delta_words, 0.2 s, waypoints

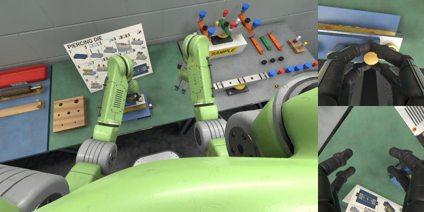R 130 658 398, 0 100 1, -51 1 -86, 60, tips 18 -38 146, 18 38 147, -18 38 147, -18 -38 147. L -140 691 335, 0 100 0, 95 0 31, 0, tips 19 4 145, 18 -7 146, -18 -5 145, -18 7 145. Base. Head -13 67. Camera 847, 0 92 39, 100 0 0

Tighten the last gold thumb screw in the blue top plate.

R right 0 open 1t500500500i500500500m500500500r500499500 L away 1 cw 28t499492496i500514493m500512494r500487493 B500500500 E500500
